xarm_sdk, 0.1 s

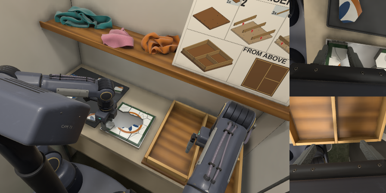R 279 -362 173, 0 0 -100, 0 -100 0, 110. L 319 67 32, 0 1 -100, 100 5 0, 48. Base. Camera -87 -225 717, 68 21 -70, 41 -91 12
right.set_servo_cartesian([278.6, -362.0, 172.7, -180.0, 0.1, -0.1])
right.set_gripper_position(850)
left.set_servo_cartesian([319.3, 66.7, 31.9, 180.0, -0.3, 92.9])
left.set_gripper_position(371)
base.move(0.0, 0.0, 0.0)

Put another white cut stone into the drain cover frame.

right.set_servo_cartesian([278.5, -361.9, 172.8, -180.0, 0.0, -0.1])
left.set_servo_cartesian([319.0, 66.7, 29.5, 180.0, -0.2, 92.9])
left.set_gripper_position(343)
